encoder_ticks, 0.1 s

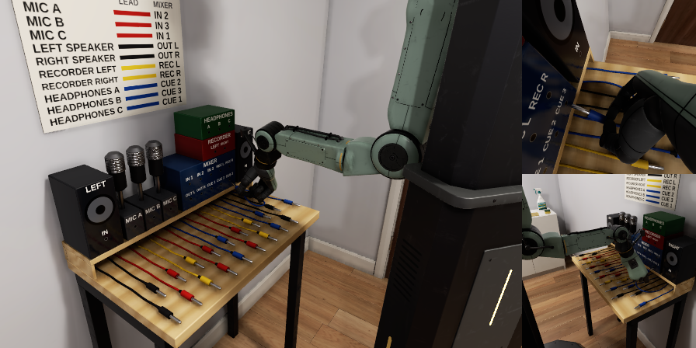R joints -35 -4 94 -12 -69 111, 477 259 47, 15 62 -77, 46 -74 -50, 0, tips 22 47 129, 25 66 130, 8 54 76, -14 52 69. Torso joints 789. Base. Camera -464 469 539, 88 -25 -39, -27 -96 2
1649,2007,3113,1915,1259,3308,0,22,47,129,25,66,130,8,54,76,-14,52,69,789,0,0,2048

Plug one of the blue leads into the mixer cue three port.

1647,2018,3102,1915,1258,3310,0,24,57,123,27,57,125,8,54,76,-14,52,69,789,0,0,2048
